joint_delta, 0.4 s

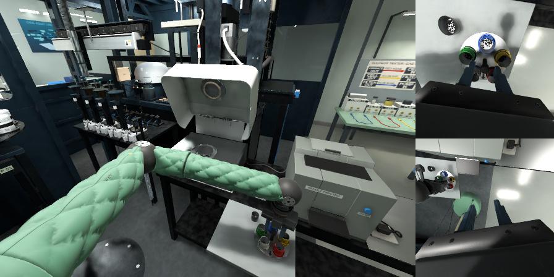R joints 105 92 -78 129 -72 111 -135, 463 -515 1174, 0 1 -100, -8 -100 -1, 41. L joints 81 5 -99 106 79 -83 73, 535 -238 814, 0 0 -100, -50 -86 0, 41. Torso joints 630. Base. Head 2 28. Camera 146 0 1420, 88 4 -47, 4 -100 0

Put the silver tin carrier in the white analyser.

L495499496497495503499460 B500500500 E500501
